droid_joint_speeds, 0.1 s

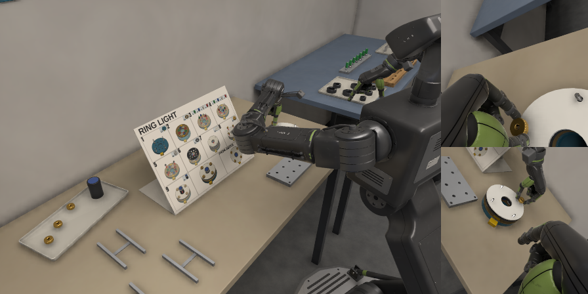R joints 89 85 -66 137 102 -68 10, 328 -231 1040, 0 2 -100, 71 71 1, 72, tips 15 -12 123, 15 105 124, 7 44 75, -10 40 67, -21 39 59. L joints 74 22 -73 83 62 -63 19, 573 0 908, 0 0 -100, -75 66 -1, 10, tips 15 -29 125, 16 -63 127, 7 -45 72, -10 -41 65, -21 -40 58. Torso joints 386. Base. Camera -370 855 1614, 71 -44 -55, -54 -84 -2

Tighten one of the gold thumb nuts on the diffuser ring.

[0.00, 0.00, 0.00, 0.00, 0.00, 0.00, 0.00, 0.25, 0.000, 0.000, 0.000, 0.000, 0.000, 0.000, 0.000, 0.000, 0.000, 0.000, 0.000, 0.000, 0.000, 0.000, 0.000, 0.00, 0.00, 0.00, 0.00, 0.00, 0.00, 0.00, 1.00, 0.000, 0.000, 0.000, 0.013, 0.000, -0.001, 0.000, 0.000, 0.000, 0.000, 0.000, 0.000, 0.000, 0.000, 0.000, 0.000, 0.000, 0.000, 0.00]
